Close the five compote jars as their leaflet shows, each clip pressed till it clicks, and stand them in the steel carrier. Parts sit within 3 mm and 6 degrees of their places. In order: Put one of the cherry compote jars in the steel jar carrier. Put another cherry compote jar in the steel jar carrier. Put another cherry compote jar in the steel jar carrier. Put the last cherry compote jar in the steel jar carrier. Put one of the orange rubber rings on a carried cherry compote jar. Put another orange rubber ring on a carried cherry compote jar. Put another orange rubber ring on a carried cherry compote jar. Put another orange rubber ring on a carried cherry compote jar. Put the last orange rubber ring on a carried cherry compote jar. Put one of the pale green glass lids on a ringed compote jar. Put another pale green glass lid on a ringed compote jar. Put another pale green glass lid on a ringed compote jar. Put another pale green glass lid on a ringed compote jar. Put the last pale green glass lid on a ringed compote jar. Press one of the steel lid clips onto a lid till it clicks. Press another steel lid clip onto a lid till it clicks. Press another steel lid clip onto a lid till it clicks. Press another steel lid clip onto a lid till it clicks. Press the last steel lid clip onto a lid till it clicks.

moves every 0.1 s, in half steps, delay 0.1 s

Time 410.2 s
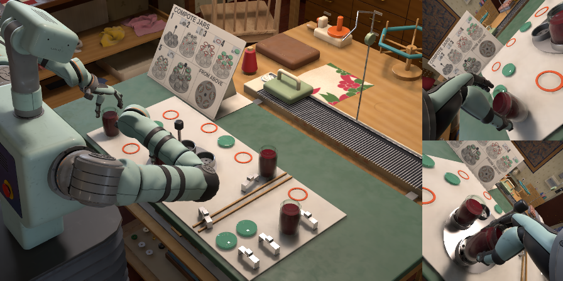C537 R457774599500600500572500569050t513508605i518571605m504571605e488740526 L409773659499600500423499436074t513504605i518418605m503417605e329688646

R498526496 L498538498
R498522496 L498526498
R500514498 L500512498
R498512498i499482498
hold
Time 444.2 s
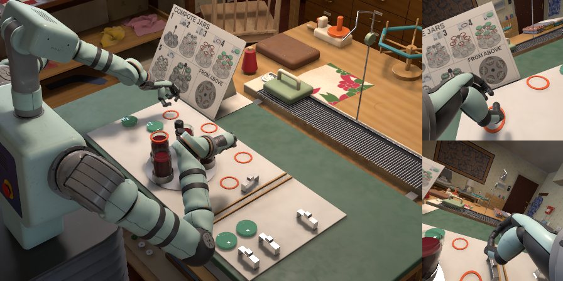C537 R504763593517582554588462530000t515533590i516542591m505538553e485760491 L460781684536590477437506423009t514476591i515445592m506463562e370708654

R406490515506500487500e456532531 L505518547495490506500e525540491
R420494515505500489500t501506498 L501516530495494506500e515538494
R442502511505498491500i501495497 L498512516498496504500
R465510504503498494500 L499506506
R484512498500500496500t501507497
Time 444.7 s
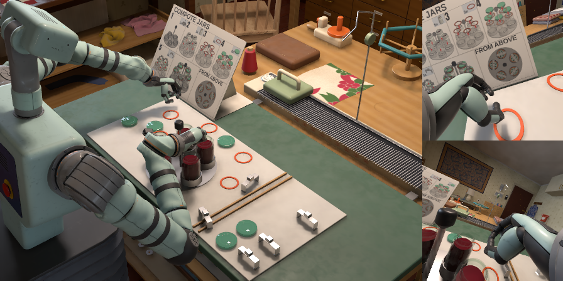C537 R485762597525577558583452528000t515533590i516541591m505538553e475767498 L461785694534591475442499419009t514476591i515445592m506463562e376714652

R494508497
R498504498
hold
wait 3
R500500498500498500500 L498504498
R502494496500494502500t501505497i501497497m500500501 L498522498
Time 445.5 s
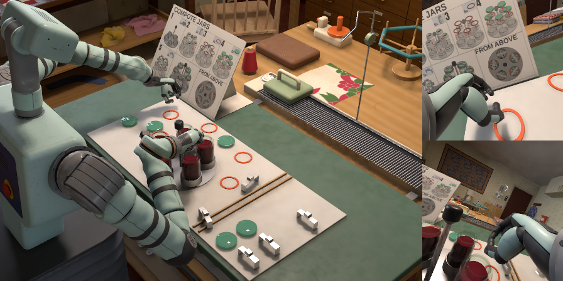C537 R483763597526577558583451528000t515534590i516542591m505538553e473768498 L461785694534591476442500418009t514476591i515445592m506463562e377714652

R506488497499488506500t500499499i500504499m500498503 L498542496
R518494500495480507500t500493500i499510500m500499507 L498542496
R530506503493474509500t500491502i499512501m500501506 L500532498
R534516502493470511500t500492501i498509501m500500505 L500528500
R534520500492468513500m500500504e564444465 L498524500
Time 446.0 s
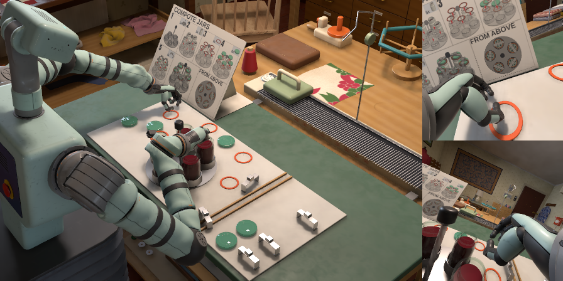C537 R487762597513580558580457541002t515529590i516550591m505537559e481763494 L461793694533591476442499419009t514476591i515445592m506463562e378722650

R534522502490468513500e562438471 L498514500
R532524502489468511500e553436478
R530526501489466511500e548436485
R528526503489466511500e545434493
R530526503489468509500e542430503
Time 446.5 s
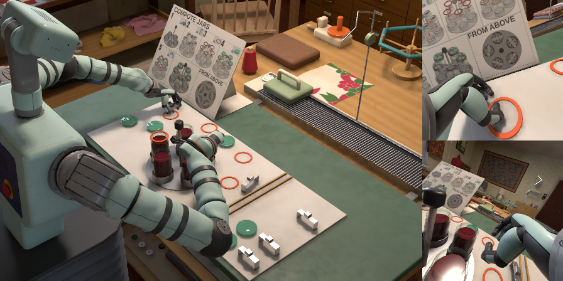C537 R495768598487586550567470568009t515525591i515555591m505537562e496747487 L461796694534591476442500418009t514476590i515445592m506463562e379725648

R530528501487466509500e539426511
R528530499485466508500e534424522
R532530500485468506500
R534528502485468504500 Li499500499
R530528505485470504500 Li499500500
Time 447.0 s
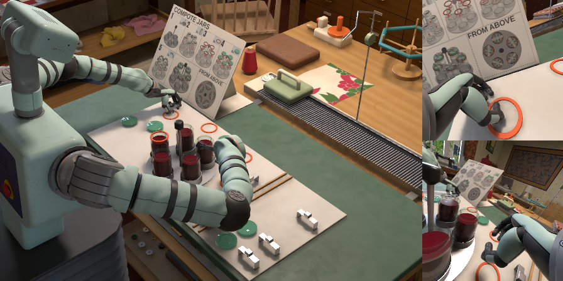C537 R503776598468589532544484588009t515525591i515555591m505537562e506729492 L461796694533591476442500418009t514476590i515445592m506463562e379725648

R521530506486468502500
R515532506488468503500
R509528505490472503500
R504522502492480501500
R502516500494488499500
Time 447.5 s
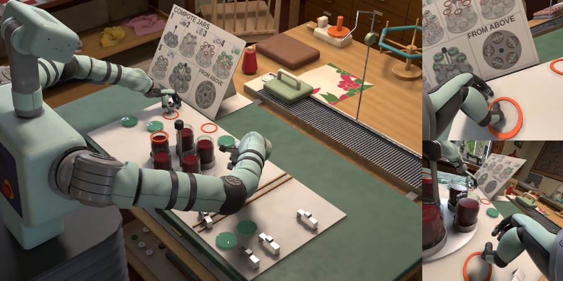C537 R509784600458590510517497598009t515525591i515555591m505537562e503731505 L461796694533591476442500418009t514476590i515446592m506463562e379725648

R500510500496492500500
hold
R498502500
hold
hold
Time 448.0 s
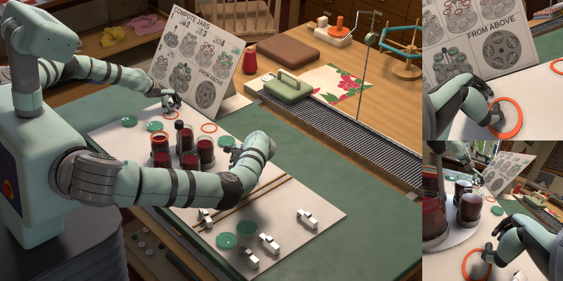C537 R509786600458590505511500599009t515525591i515555591m505537562e501732509 L461796694533591476442500418009t514476590i515446592m506463562e379725648

Li500499500
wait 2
R500524498 L498506498t500496500i500505500
R500548500 L498508498
R500546502 Lt500496500
R500536504500500498500 L500508500i501505500
R500530502 Li500505500
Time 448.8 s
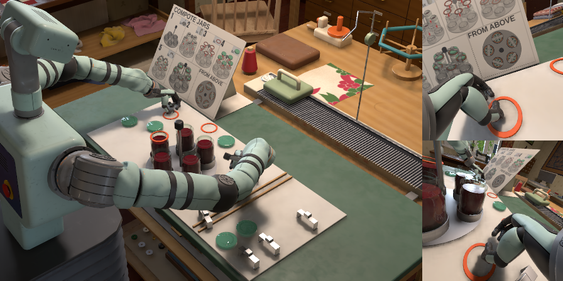C537 R510793600458590505511500599009t515525591i515555591m505537562e498736511 L460797694534591476442500418004t515473590i515450591m506463562e379725648

R500524498
R498514498 Lt499498501i500504501
Lt499497500i500504500
Lt499496500
Lt499496500
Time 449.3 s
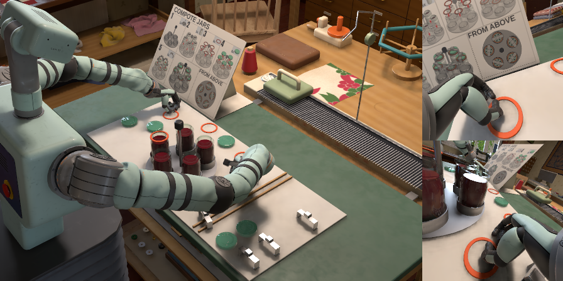C537 R510798600458591505511500599008t515525590i515555591m505537562e497738513 L460797694534591476442500418000t516471590i516455592m506463562e379726648

Lt499499500
Ri500499500 L500506498t500497498i501503498m500500499
Rt499500501 L500500498t500495498i501505497m500500497
L498490498t500495498
Ri500500501 L498478498m500500497
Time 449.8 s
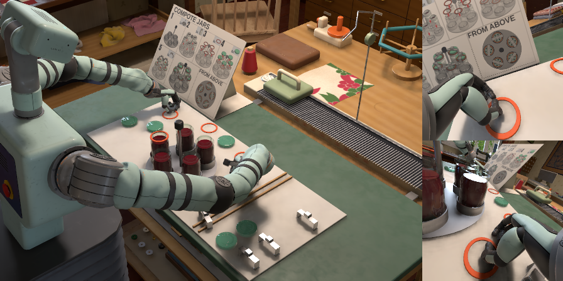C537 R510798600458591505511500599008t515524590i515554591m505537562e497738513 L460797694533591476442500418000t515470590i516456591m506463561e379725648

L498468496t500497499i500503499m500500497
L498460498t500498499i500502500
L496458500498500500500m500500497
L498472498
Ri500500499 L498490498m500500499
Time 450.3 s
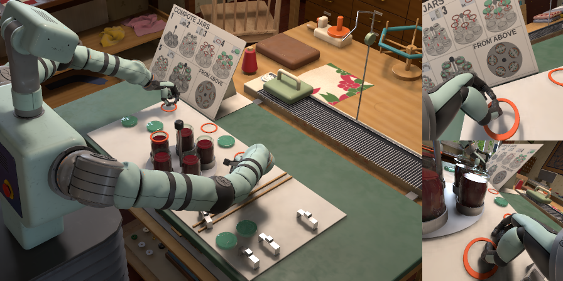C537 R510798600458591505511500599008t515525591i515554592m505537562e497738513 L460788694534591476442500418000t515470590i516457592m506463557e376717651

hold
hold
R500506500t499502500i500498500 L503486488504502496500e502474504
R500508500t499504500i500496501 L506472479507506495500e499450506
Rt499504500 L508470469509508495500t501496498i501503498e504442504
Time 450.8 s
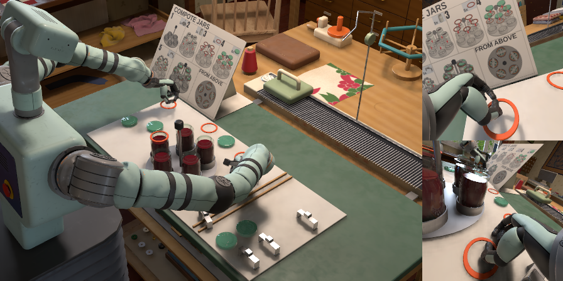C537 R510798600458591505511500599008t515525591i515554591m505537562e497738513 L460785693535591476442501419000t515470590i516457592m506463556e376713652

R498508498i500495500 L509476459507508495500e500454504
Ri500495500 L511478455505508493500e471492505
Rt499502500 L512474445507510491500
Rt499497500i500496500 L516462429514514487500i500504498
Ri500496500 L520454414516516484500t500495498
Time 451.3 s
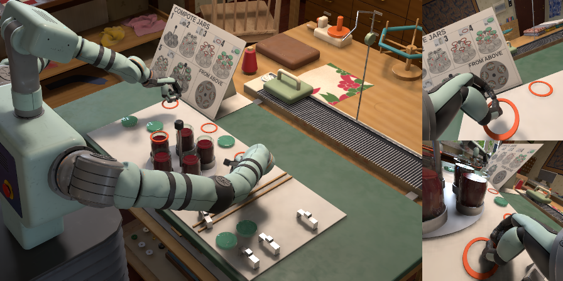C537 R510798600458591505511500599001t515528590i515547591m505537562e496738513 L463777682539590480436511424000t515470590i517457592m506463556e370708653

Ri500496500 L525452404516518482500t500494498m500499499
Rt500500501i500501500 L528456400516518480500t500494497i501505497m500499498
Rt500503500i500499499m500500498 L527460402514518480500t501493497i501506497
Rt500505499i501497498m500500497 L526464400514518480500t501493496i501506496m500500498e497536494
Rt500505499i501496498 L526472396512518479500
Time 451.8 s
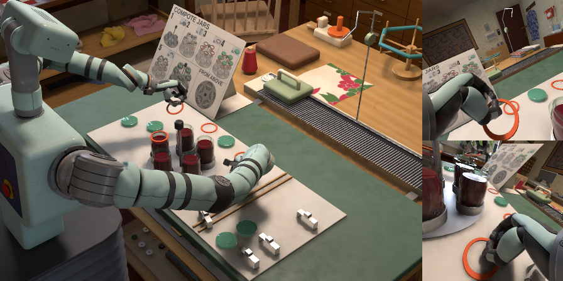C537 R510798600458591505511500599000t515528589i516545590m505537562e496738513 L470764657551585487429533438000t515470591i516457592m506462554e360719653

R500502500t500505499i501496499m500500497 L523480404510518481500
R500496500m500500497 L519490424510514485500
R498486498i500495498e509484495 L512502447507510489500
R498476498t500504499i500496499m500500497e513478491 L506512468503508492500t501494497i501505497
R498466498t500502499i500498499 L502516484500504496500t501496498i501503498
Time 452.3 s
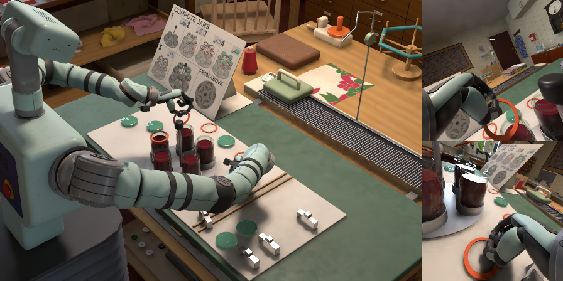C537 R510797600458591505511500599000t516530590i516543591m505537557e497737512 L476759635561578488427550452000t515470591i516457592m506463553e362730650

R498460498m500500498 L499512494500502498500m500500501
R500464498t500503499 L498504498m500500502
R498482498i501497498
Ri500498499 Lm500500502
Rm500500501
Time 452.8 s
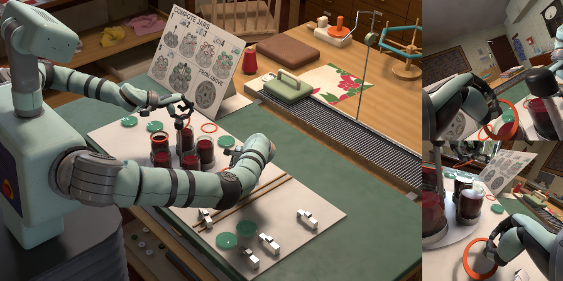C537 R510788600459591505511500599000t515529590i516543591m505537555e501732510 L476761633563577487427551454000t515470591i517457592m506463554e362733649

hold
hold
L500512498500500504500
L500520500497498508500
L500520498
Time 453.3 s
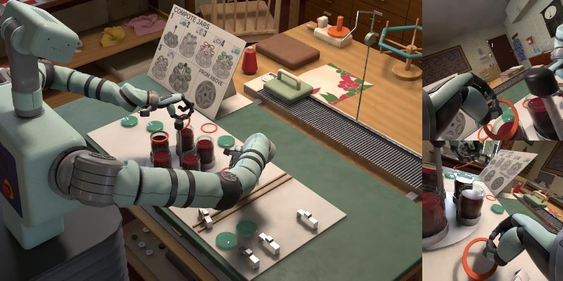C537 R510788600458591505511500599000t515530590i516543591m505537556e501732510 L476762633562577486427550454000t515470591i517457592m506463556e362732649

L500516498500500504500
L502512500
L504506502
L506504503498500502500
L506504503497500506500
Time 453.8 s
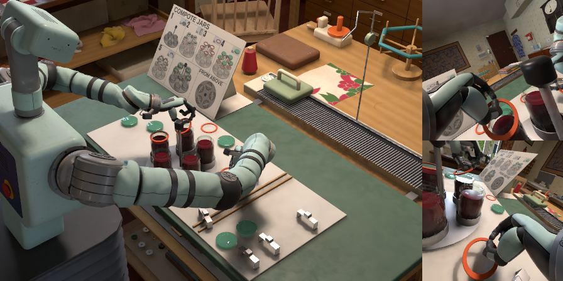C537 R510788600458591505511500599000t515530590i516543591m505537556e501732510 L477765633559579486425547453000t515470591i517457592m506463556e364733648

L504504502
hold
hold
Lt501497499i500502499
L498500498t500499500i500501500
